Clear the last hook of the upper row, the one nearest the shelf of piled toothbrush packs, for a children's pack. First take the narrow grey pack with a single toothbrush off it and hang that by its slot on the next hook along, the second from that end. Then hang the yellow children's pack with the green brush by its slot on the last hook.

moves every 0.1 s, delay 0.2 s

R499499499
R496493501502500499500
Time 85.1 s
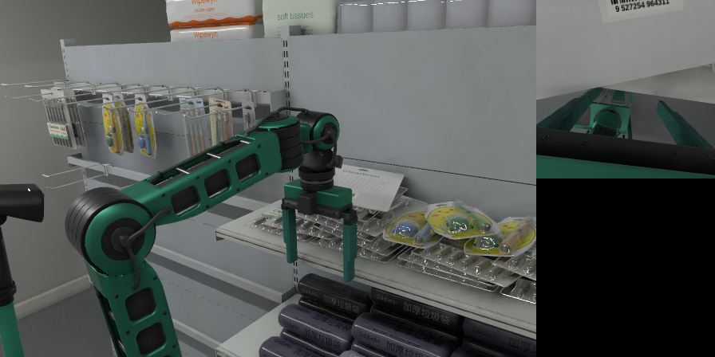C517 R513619481500600500576500435128e430568418

R491484504505499497500
R483471509509499495500
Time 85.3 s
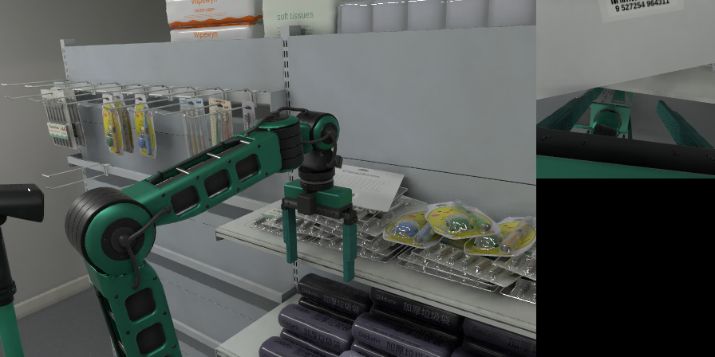C517 R513619481500600501576500434128e430568418

R478461514513498493500
R474461518516498491500
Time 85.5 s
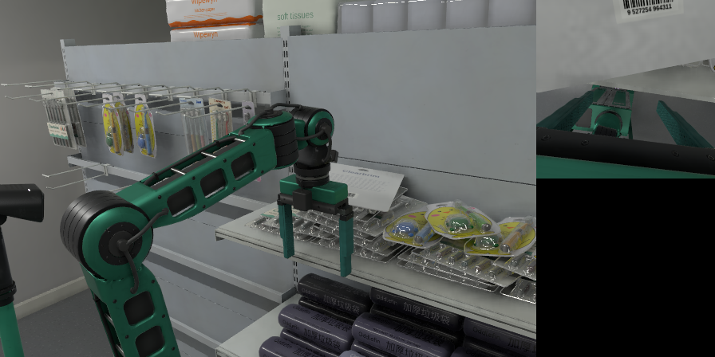C517 R511615482502600505576501435128e430568415

R473467522517498491500
R471474526517498491500
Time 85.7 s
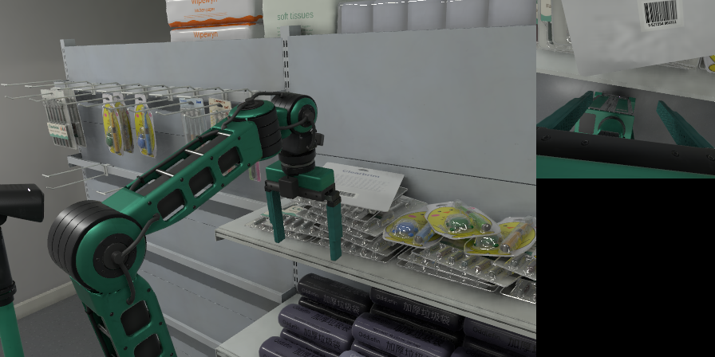C517 R506607485508599515577503436128e428570408

R471479527517497491500
R468480527518497490500
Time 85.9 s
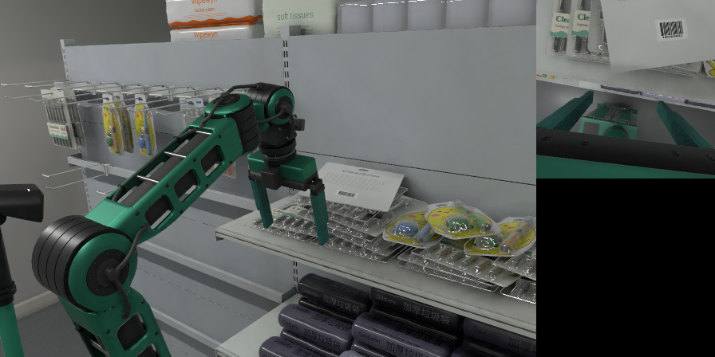C517 R501601490514596526578505438128e427572399

R469480527518497490500
R470480528518497491500
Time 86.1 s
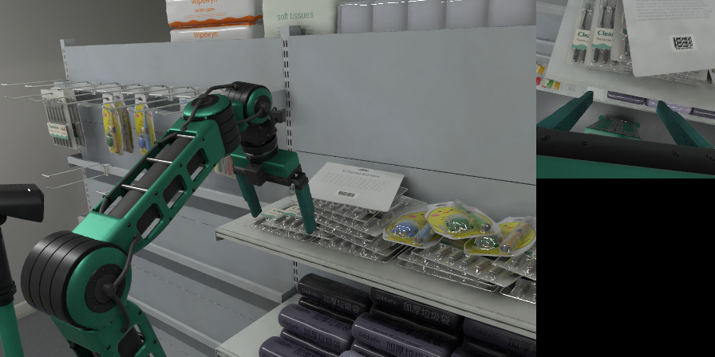C517 R496598495519592534579507439128e427574392

R471481529518497491500
R471482527518497491500
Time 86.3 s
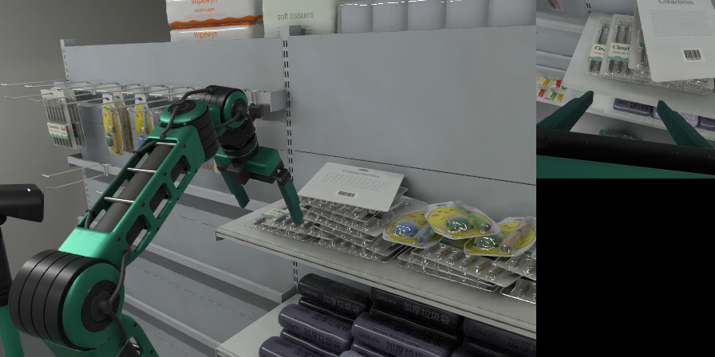C517 R488593502526584548581508442128e426577385

R470481527518497490500
R471481524518497490500
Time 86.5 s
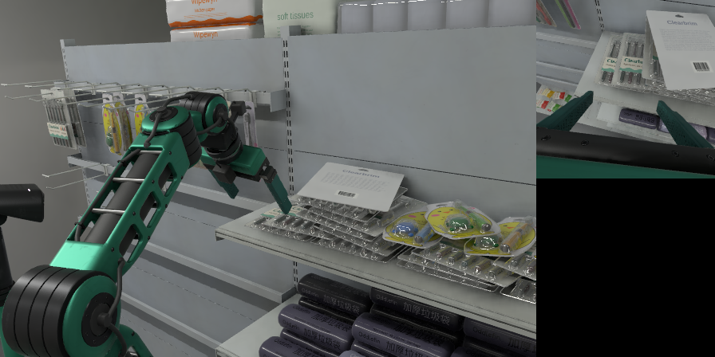C517 R483590508530576558583510445128e426580380

R473483522518498490493
R475485518517498491500
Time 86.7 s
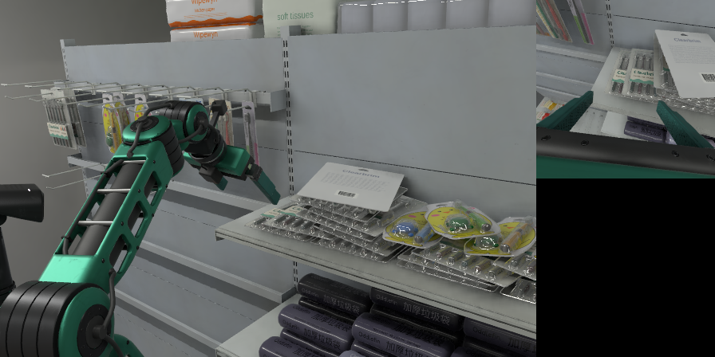C517 R477586514534566568585510448128e425582376

R474486520518497490487
R476487520517497490500
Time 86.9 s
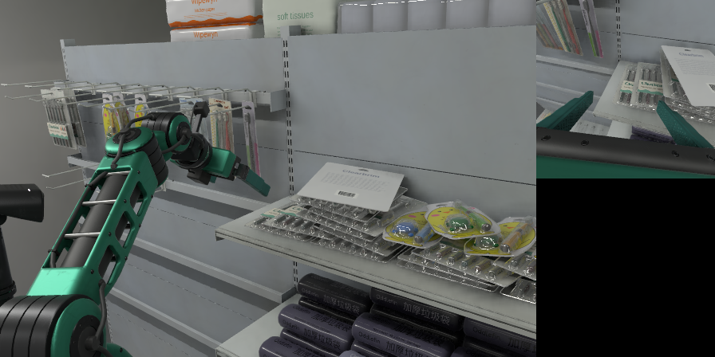C517 R473584517536558573586511449128e424584372

R477487519517497490493
R478488519517497491500
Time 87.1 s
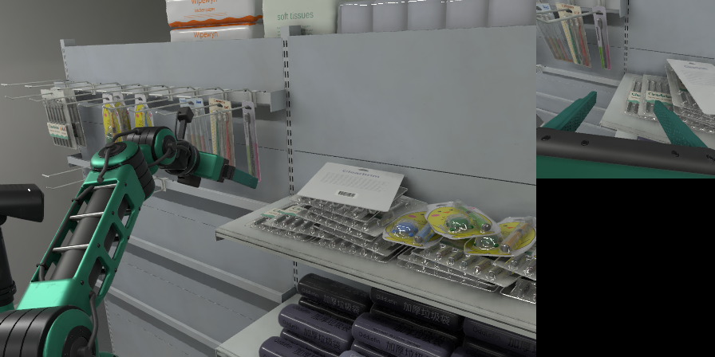C517 R467580522539542582588511453115e422587369

R478489517518497490493
R480490515518498490500
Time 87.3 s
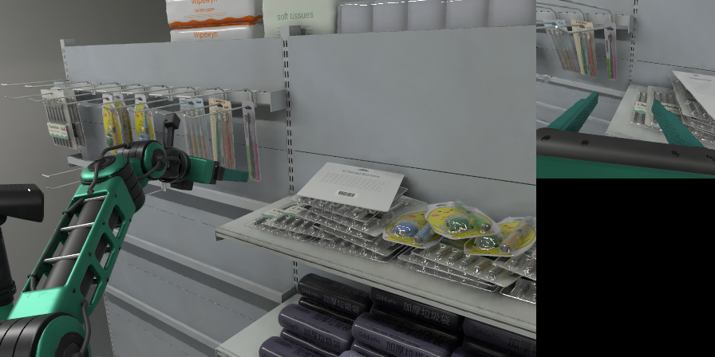C517 R462578527540530587589510456108e420588367

R479491515518498490493
R479492514517497491500
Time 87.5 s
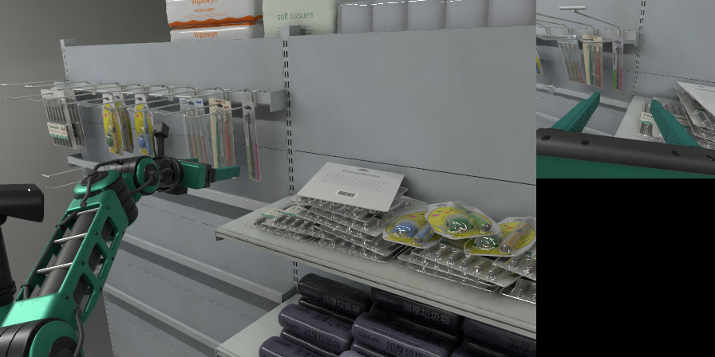C517 R458576530540516590590509458101e419590366

R478492514517497490493
R479491513517497490500
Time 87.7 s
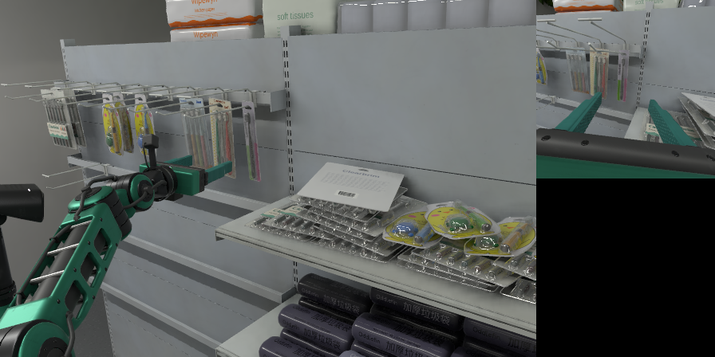C517 R454574533539503592592508460094e416590366

R480491513517498490495
R481491512517498491500
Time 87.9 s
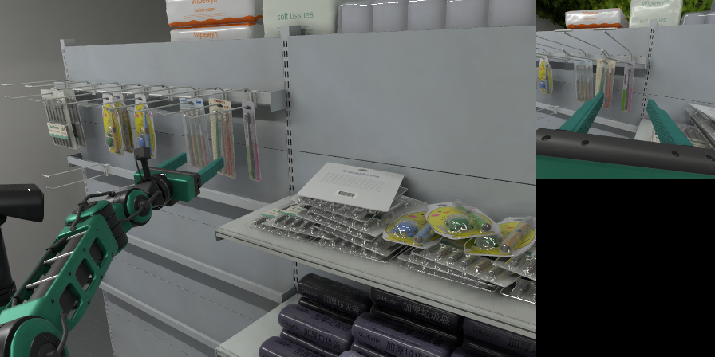C517 R450573537537489592593505463087e414590368

R481492512516498491497
R484493509513498493500
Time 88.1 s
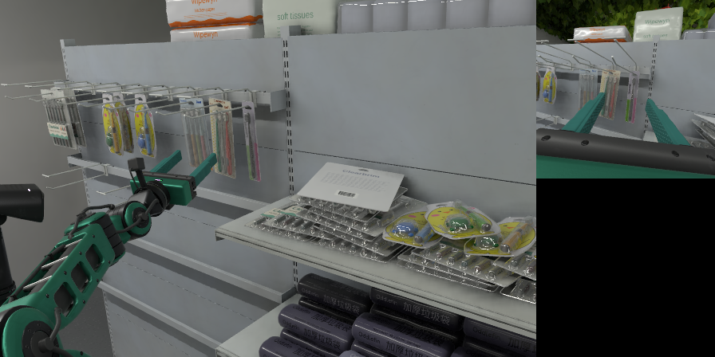C517 R446571539535476591594503465082e410589371

R488496507509498495500
R492497502506499497500
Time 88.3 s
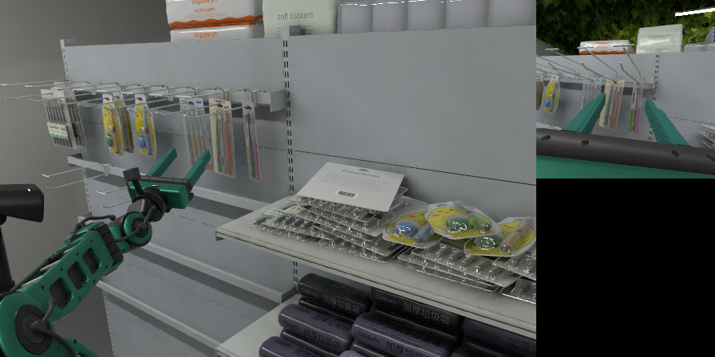C517 R443570542532464588594501467079e406588376

R496499501
R498498499501500499500
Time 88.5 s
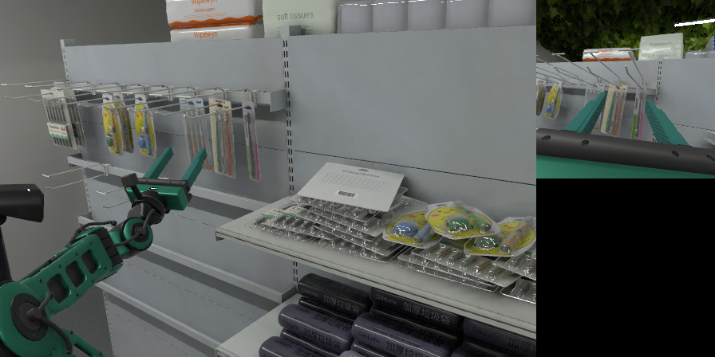C517 R441569543530460586595501468079e403587381

hold
hold
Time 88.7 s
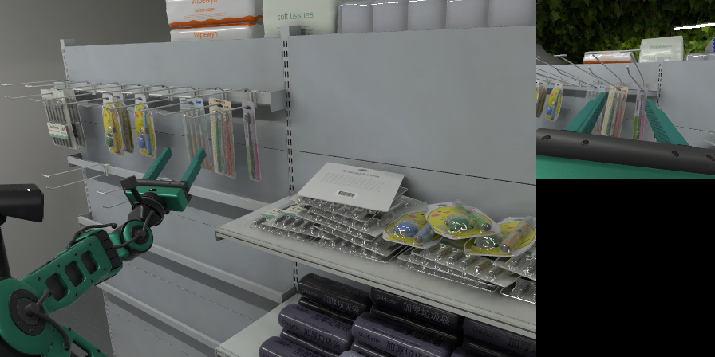C517 R441569543529457586595500468079e402586383

R503499504
R509498512500502500503
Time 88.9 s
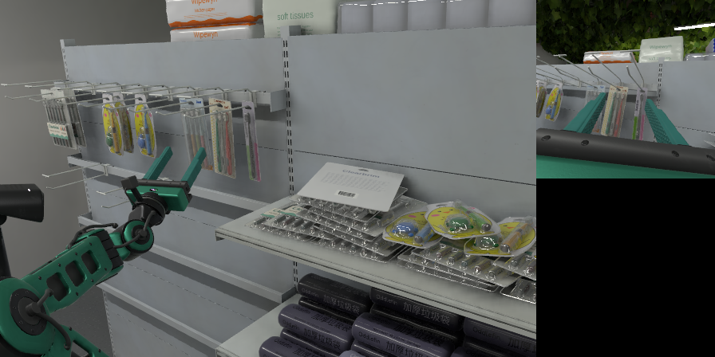C517 R441569543529457586595500468079e402586383

R518497524500503500503
R524497533500504500503
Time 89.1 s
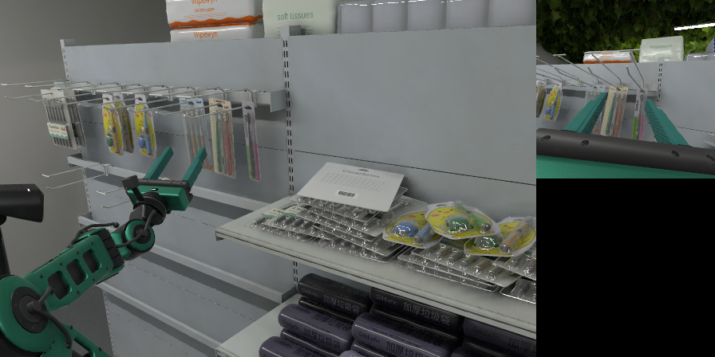C517 R442569545529457586595500468079e403586383

R531498539500505500503
R532497539500505499497
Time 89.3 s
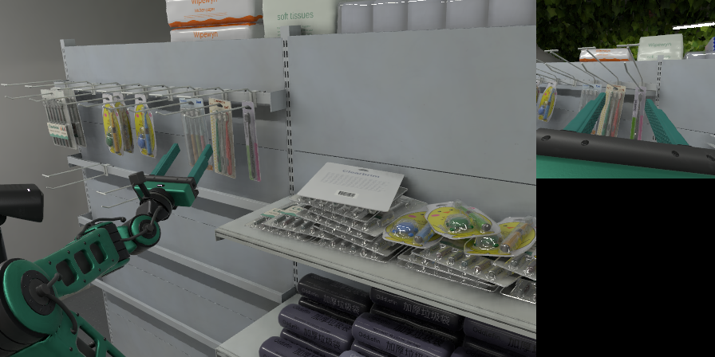C517 R446569550532457585594500465079e403583389

R533497539500505499500
R534497541500505500492
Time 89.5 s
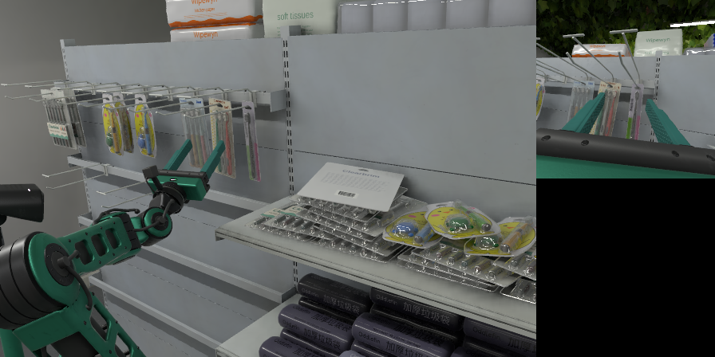C517 R453569559535458584592500462082e406578400

R531497540500505500500
R531499539500505500500
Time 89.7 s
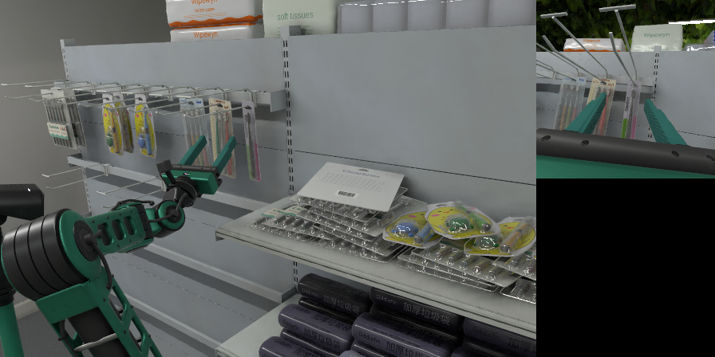C517 R460568568538458582591499458074e411573410

R527498534500504499500
R522498530
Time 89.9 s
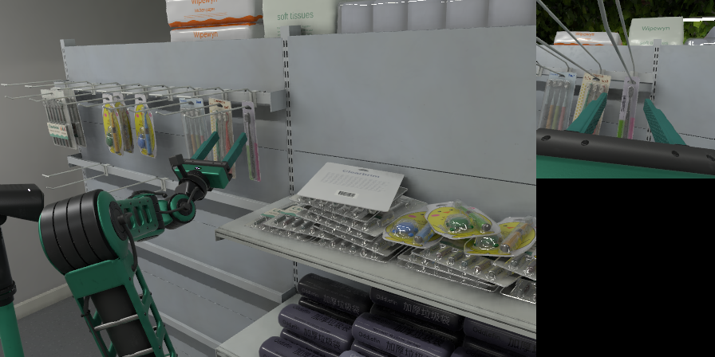C517 R467568576541458581589500455074e419570421

R516495523501501499500
R515496524
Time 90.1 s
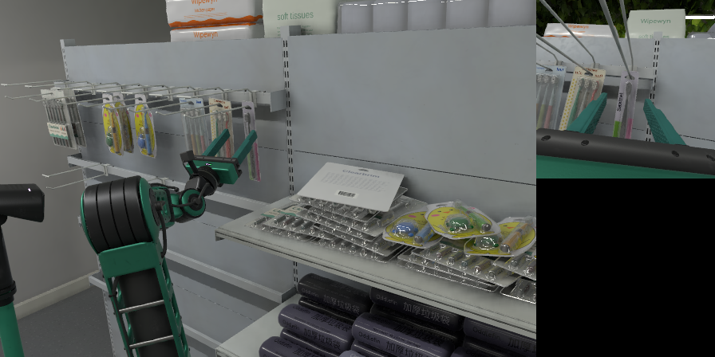C517 R471568582543458580588499453074e430567431

R512496520
R509497517
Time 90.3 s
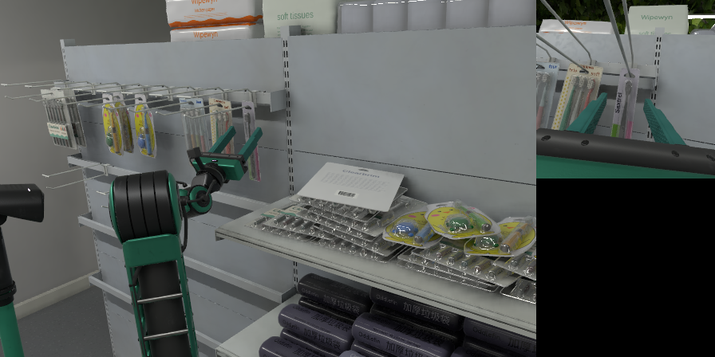C517 R476567588543458579588499452074e439566437

R505497510
R502498504
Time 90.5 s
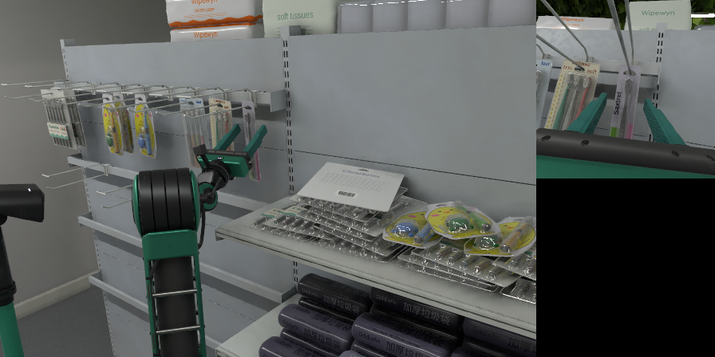C517 R478567593543457579588499452074e446566442

hold
hold
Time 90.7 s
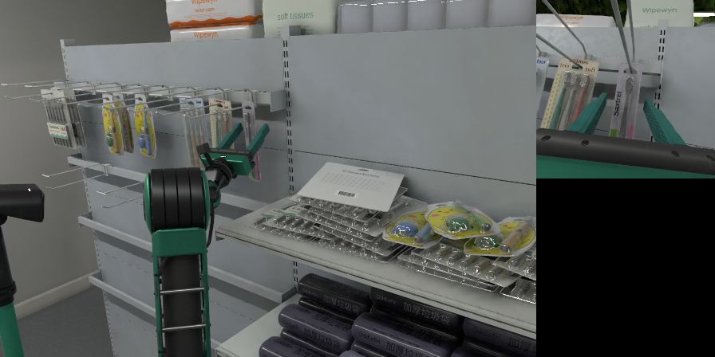C517 R480567595543457579588499452074e450567444

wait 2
R499498498
R498497497
R498497496
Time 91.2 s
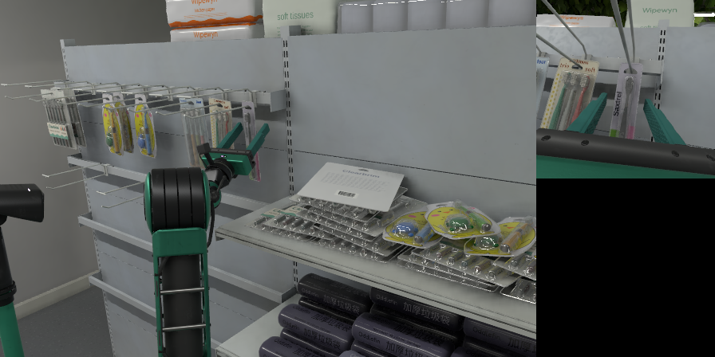C517 R480567595543457579588499452074e450567444

hold
hold
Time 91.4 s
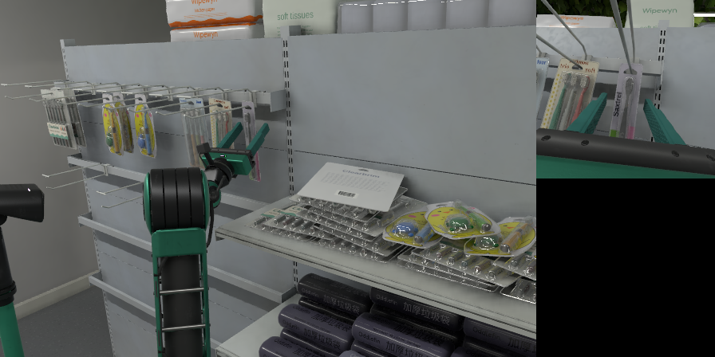C517 R479566595543457579588499452074e450567444

hold
R499498498500500500460
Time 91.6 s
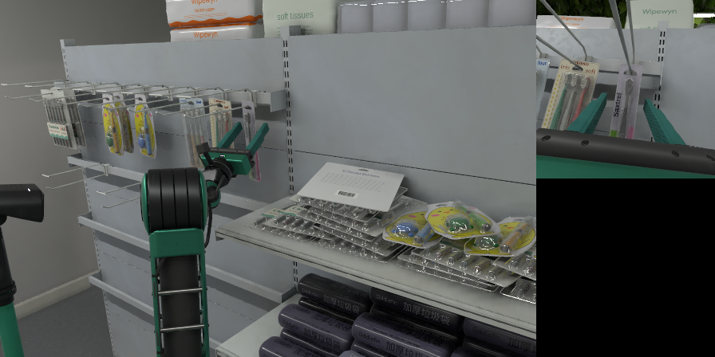C517 R479566595543457579588499452074e449567444

R499498498500500500460
R499497498500500500460
hold
R499498498500500500460
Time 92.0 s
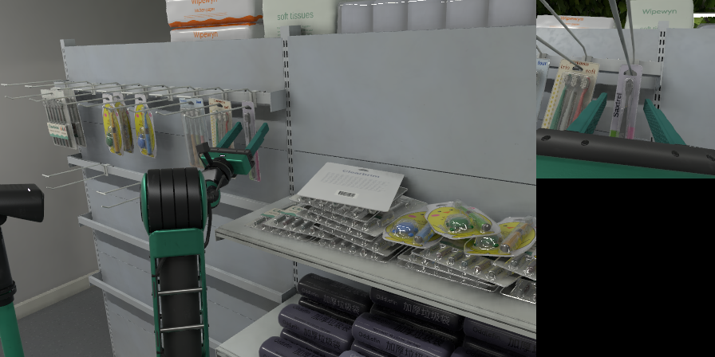C517 R479566595543457579588499452074e449567443

R500499498500500500490
R499499498500500500490
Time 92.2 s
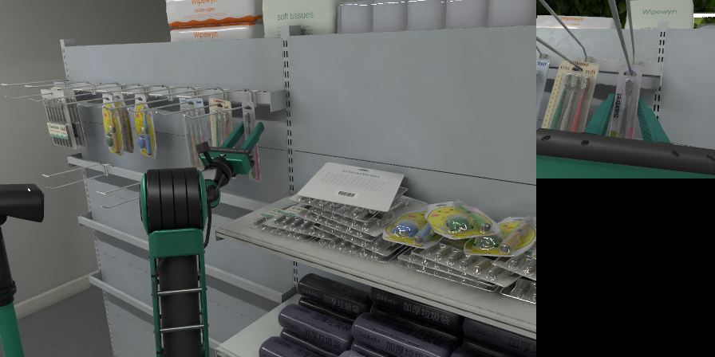C517 R479566595543457579588499452042e449567443

R499499498500500500490
hold
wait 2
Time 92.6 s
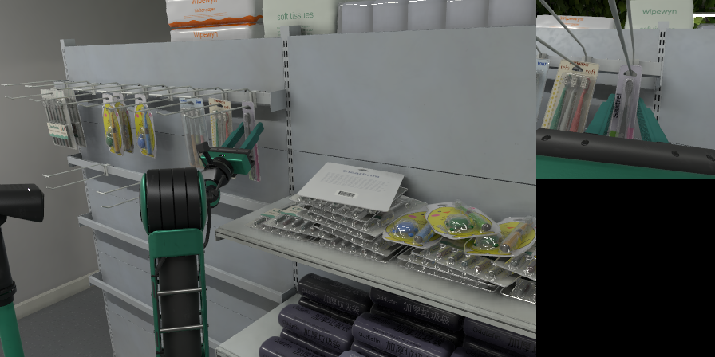C517 R479566595543457579588499452042e449567443

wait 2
R494498493500499500500
R487497485500498500500
R475497473500496500500
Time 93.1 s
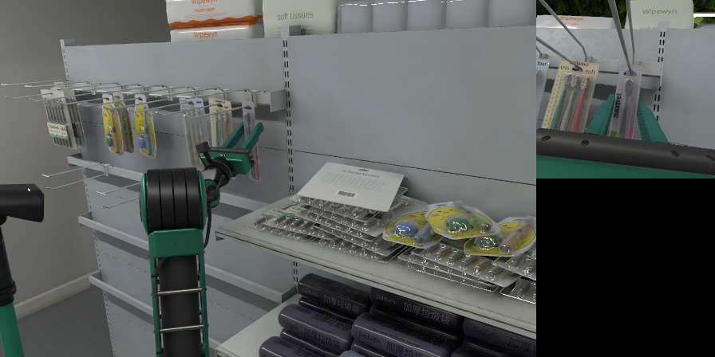C517 R479566595543457580588499452042e449567443

R468498463500495500500
R462497457500494500500
